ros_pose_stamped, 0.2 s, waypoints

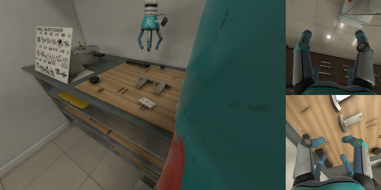R 365 -568 186, 0 0 -100, 93 37 0, 60, tips 0 -37 123, 37 0 124, 0 37 123, -37 0 123. L 301 298 154, 0 0 -100, -50 -87 0, 126, tips 0 73 123, 73 0 123, 0 -73 123, -73 0 123. Base. Head -60 38. Camera 119 -75 295, 39 -68 -62, -87 -50 0
right_pose: {position: {x: 0.3647, y: -0.5685, z: 0.1860}, orientation: {x: 0.563, y: 0.826, z: -0.002, w: 0.001}}
right_gripper: {position: 0.0601}
right_thumb: {thumb_x: 0.0000, thumb_y: -0.0367, thumb_z: 0.1231}
right_index: {index_x: 0.0367, index_y: 0.0000, index_z: 0.1236}
right_middle: {middle_x: 0.0000, middle_y: 0.0368, middle_z: 0.1233}
right_ring: {ring_x: -0.0367, ring_y: 0.0000, ring_z: 0.1234}
left_pose: {position: {x: 0.3011, y: 0.2980, z: 0.1539}, orientation: {x: -0.966, y: 0.258, z: 0.000, w: 0.001}}
left_gripper: {position: 0.1261}
left_thumb: {thumb_x: 0.0000, thumb_y: 0.0727, thumb_z: 0.1231}
left_index: {index_x: 0.0728, index_y: 0.0000, index_z: 0.1231}
left_middle: {middle_x: 0.0000, middle_y: -0.0728, middle_z: 0.1231}
left_ring: {ring_x: -0.0728, ring_y: 0.0000, ring_z: 0.1231}
base: {forward: 0.0000, left: 0.0000, turn_left: 0.000}
head: {pan: -1.046, tilt: 0.662}

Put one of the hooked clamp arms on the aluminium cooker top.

right_pose: {position: {x: 0.3611, y: -0.5593, z: 0.1762}, orientation: {x: 0.581, y: 0.814, z: -0.002, w: 0.000}}
right_gripper: {position: 0.0467}
right_thumb: {thumb_x: 0.0000, thumb_y: -0.0267, thumb_z: 0.1231}
right_index: {index_x: 0.0257, index_y: 0.0000, index_z: 0.1236}
right_middle: {middle_x: 0.0000, middle_y: 0.0268, middle_z: 0.1233}
right_ring: {ring_x: -0.0257, ring_y: 0.0000, ring_z: 0.1234}
base: {forward: -0.0002, left: 0.0000, turn_left: 0.000}
head: {pan: -1.044, tilt: 0.663}
